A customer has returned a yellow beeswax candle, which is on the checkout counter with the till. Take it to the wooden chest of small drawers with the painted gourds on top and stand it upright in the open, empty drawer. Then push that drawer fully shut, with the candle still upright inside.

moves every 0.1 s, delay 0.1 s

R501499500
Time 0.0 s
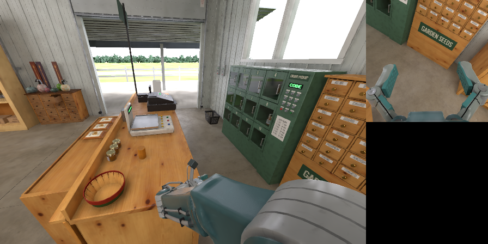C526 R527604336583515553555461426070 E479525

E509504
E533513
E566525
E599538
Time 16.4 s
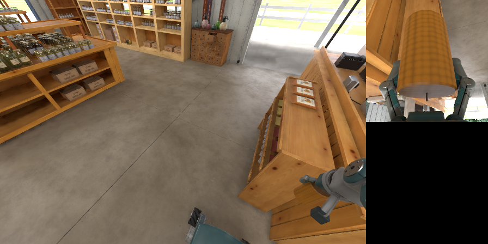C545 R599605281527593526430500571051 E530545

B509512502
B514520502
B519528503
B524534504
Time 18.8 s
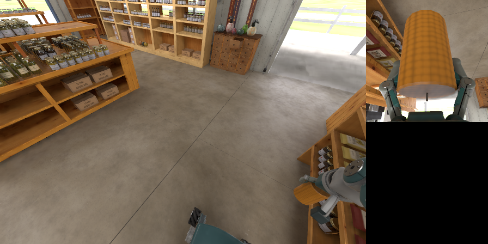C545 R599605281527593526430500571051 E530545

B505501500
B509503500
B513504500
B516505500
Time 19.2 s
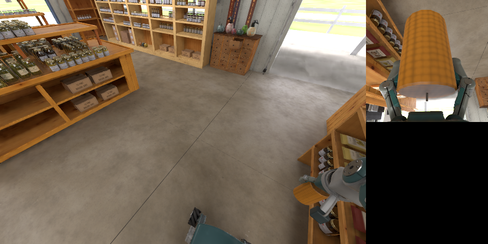C545 R598605282526593526430500571051 E530545

B519506501
B522507501
B526508500
B529509500
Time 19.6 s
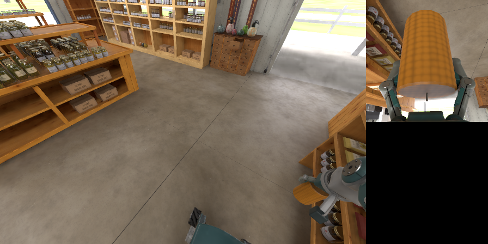C545 R598605282526593526430500571051 E530545

B532509501
B534510501
B537511501
B540512501
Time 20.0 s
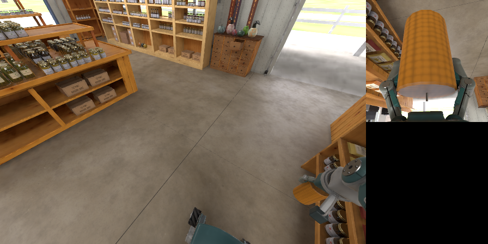C545 R598605282526593526430500571051 E530545

B543513501
B546514500
B548515501
B550515501
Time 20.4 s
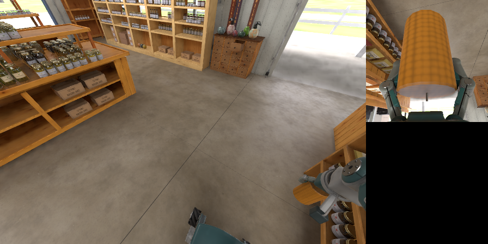C545 R598605282526593526430500571051 E530545

B553516501
B555517501
B557517501
B559518501
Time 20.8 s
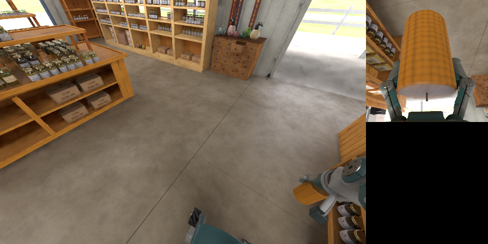C545 R598605282526593526430500571051 E530545

B561519501
B563519501
B565519501
B566520502
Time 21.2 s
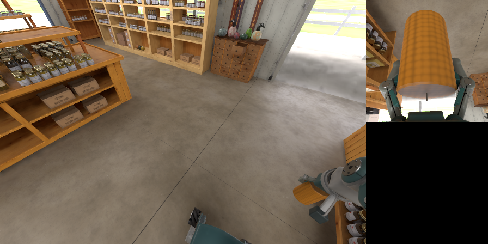C545 R598605282526593526430500571051 E530545

B567521502
B568521501
B569521501
B570521501
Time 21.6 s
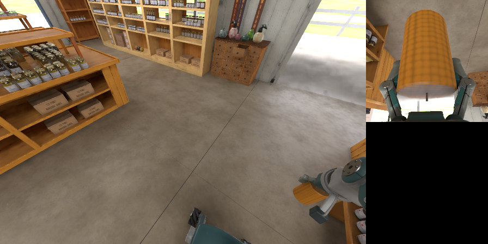C545 R598605282526593526430500571051 E530545

B571522501
B571522502
B572522502
B572521501
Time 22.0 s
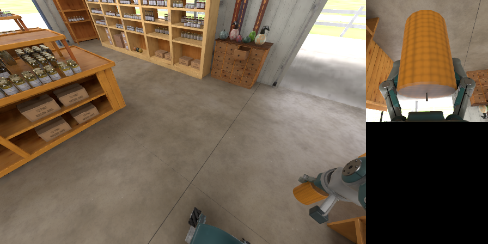C545 R598605282526593526430500571051 E530545

B572521501
B572522501
B572522501
B572522502
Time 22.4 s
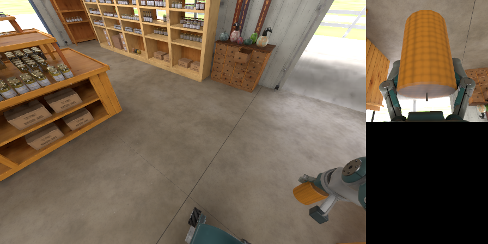C545 R598605282526593526430500571051 E530545

B571522502
B570522501
B569521501
B569521501
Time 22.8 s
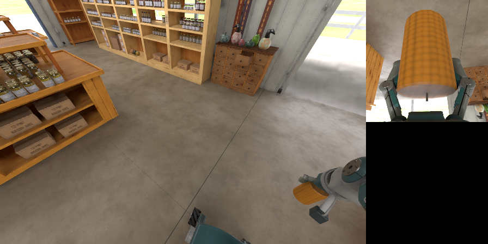C545 R598605282526593526430500571051 E530545

B568521501
B566520502
B565519502
B563519501
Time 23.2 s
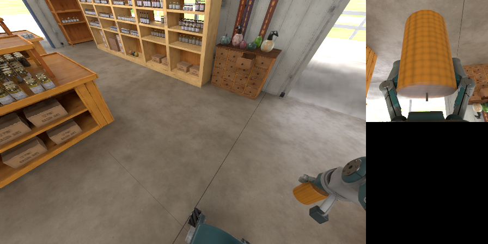C545 R598605282526593526430500571051 E530545

B562519501
B560518501
B558518501
B555517501
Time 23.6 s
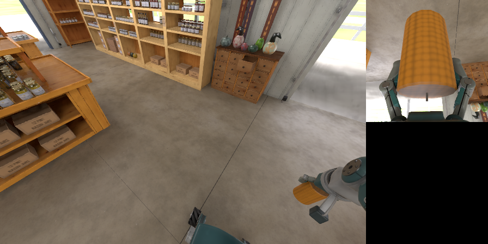C545 R598605282526593526430500571051 E530545

B553516501
B551515501
B549515501
B547515501
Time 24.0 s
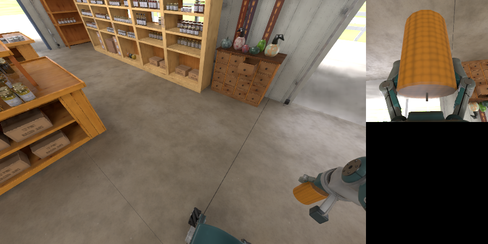C545 R598605282526593526430500571051 E530545

B544514501
B541512501
B538511501
B535511500
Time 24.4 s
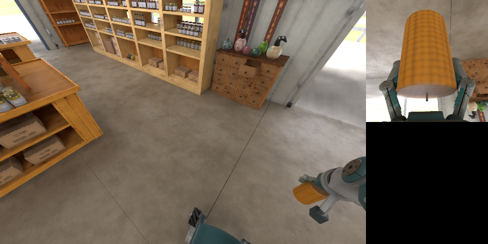C545 R598605282526593526430500571051 E530545

B533510500
B530509501
B526508501
B523507500
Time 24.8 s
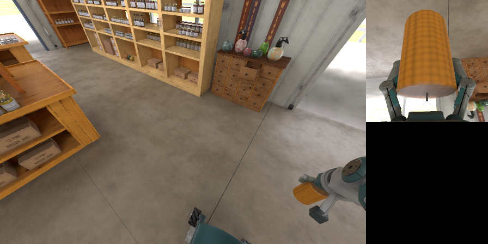C545 R598605282526593526430500571051 E530545

B520506500
B517505501
B513504501
B510503500
